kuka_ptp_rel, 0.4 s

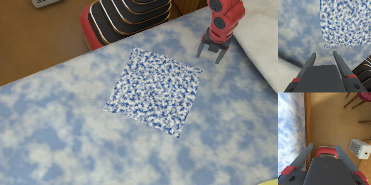R joints -26 23 -1 7 0 -33 27, 640 102 846, 0 0 -100, 0 -100 0, 80. L joints 65 13 29 9 41 -31 -64, -43 648 744, 0 0 -100, 68 -73 0, 60. Torso joints 702. Camera 419 997 1617, -19 -35 -92, -90 43 2

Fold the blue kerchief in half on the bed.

R: PTP_REL {A1 0.10, A2 0.09, A3 -0.05, A4 -0.44, A5 -0.02, A6 0.50, A7 0.00}
L: PTP_REL {A1 0.12, A2 0.11, A3 -0.37, A4 -0.32, A5 -0.65, A6 0.37, A7 -0.49}
SET_torso({t1 -37.5})
